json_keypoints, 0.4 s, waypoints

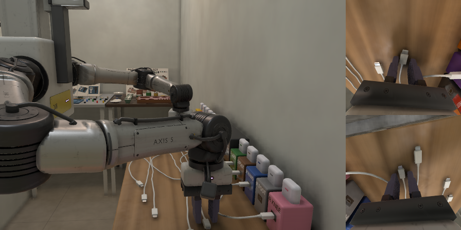R 499 -434 20, 0 -5 -100, -100 -3 0, 22. L 511 159 21, 1 5 -100, 97 -23 -1, 25. Base. Camera 392 -934 333, 8 98 -21, 100 -8 1
{"right": {"points": [499.1, -427.8, 139.8, 519.9, -433.4, 19.9, 478.1, -434.7, 20.0]}, "left": {"points": [510.2, 152.9, 140.4, 532.6, 153.6, 20.4, 489.1, 164.0, 20.7]}, "base": [0.0, 0.0, 0.000]}

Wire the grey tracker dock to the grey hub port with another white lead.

{"right": {"points": [499.0, -428.1, 131.1, 520.1, -433.5, 11.2, 478.3, -434.9, 11.2]}, "left": {"points": [509.6, 152.7, 131.9, 532.2, 153.2, 12.0, 488.7, 163.6, 12.2]}}
